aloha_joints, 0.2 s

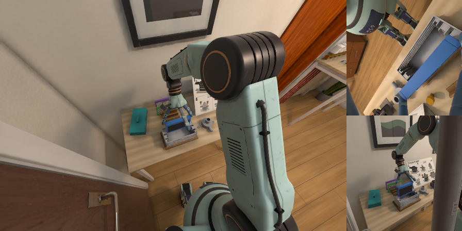R joints -21 32 91 1 86 4, 352 152 1003, -57 -17 -81, 77 24 -59, 142, tips 0 -106 132, 84 45 140, -80 43 142. Torso joints 284. Base. Camera 43 206 1523, 56 -3 -83, -5 -100 0
[-0.368, 0.555, 1.595, 0.011, 1.502, 0.074, 1.00, 0.000, -0.106, 0.132, 0.084, 0.045, 0.140, -0.080, 0.043, 0.142, 0.284, 0.000, 0.000, 0.000]

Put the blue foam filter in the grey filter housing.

[-0.361, 0.572, 1.597, 0.017, 1.489, 0.060, 1.00, 0.000, -0.105, 0.132, 0.073, 0.043, 0.145, -0.069, 0.040, 0.148, 0.284, 0.000, 0.000, 0.000]
